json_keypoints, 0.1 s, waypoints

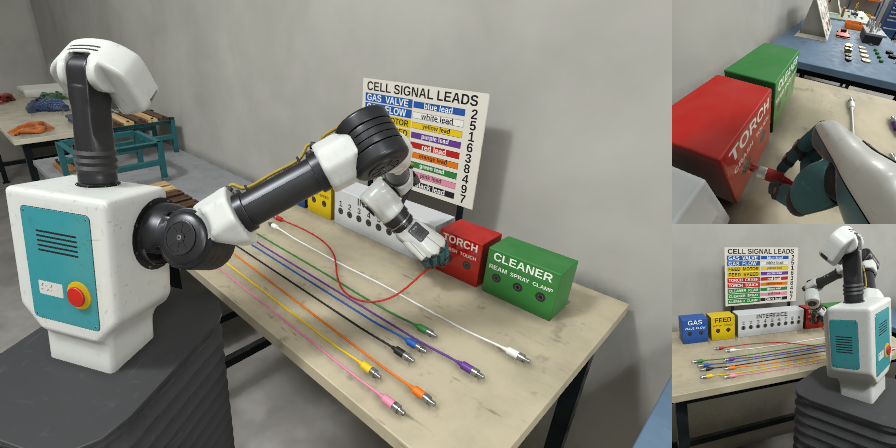R 463 -562 57, 43 -24 -87, -49 -87 -1, 3, tips 17 35 124, 16 60 126, 6 45 62, -10 43 56, -22 42 51. Base. Camera -508 -605 587, 87 27 -42, 30 -95 1
{"arm": {"points": [410.6, -533.0, 161.1, 468.4, -552.0, 57.0, 457.3, -571.6, 56.9], "thumb": [16.6, 34.9, 124.4], "index": [15.6, 60.0, 125.5], "middle": [6.5, 44.8, 62.4], "ring": [-9.7, 43.2, 55.7], "little": [-22.1, 41.9, 51.0]}, "base": [0.0, 0.0, 0.000]}

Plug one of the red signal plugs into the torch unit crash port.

{"arm": {"points": [413.7, -535.1, 162.0, 470.9, -555.1, 57.9, 461.1, -572.5, 57.8], "thumb": [17.6, 44.8, 121.4], "index": [17.6, 50.3, 122.3], "ring": [-9.8, 43.4, 55.5], "little": [-21.5, 41.2, 51.3]}, "base": [0.3, 0.4, 0.001]}
